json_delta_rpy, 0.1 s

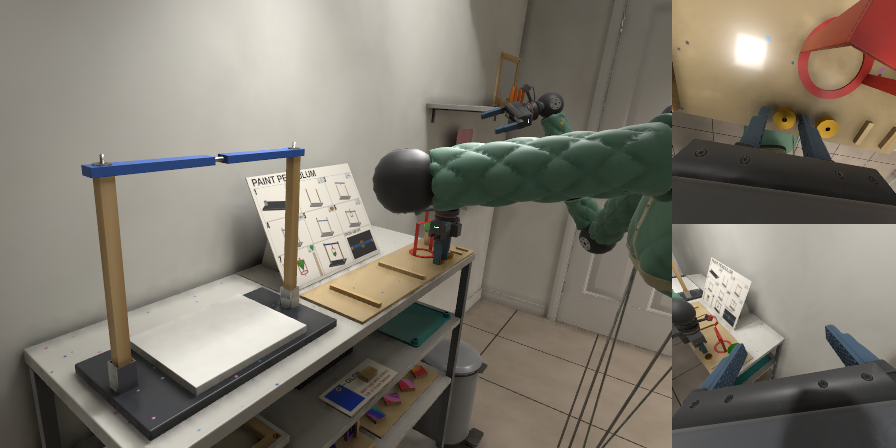R 573 -518 407, 84 43 -34, 54 -76 36, 110. L 607 -100 27, 0 0 -100, -20 -98 0, 43. Base. Camera 379 1115 465, 41 -87 -28, -90 -44 6

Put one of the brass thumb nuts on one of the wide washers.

{"left": {"position": {"x": -0.1, "y": -0.1, "z": -0.8}, "grip": 0.14}}
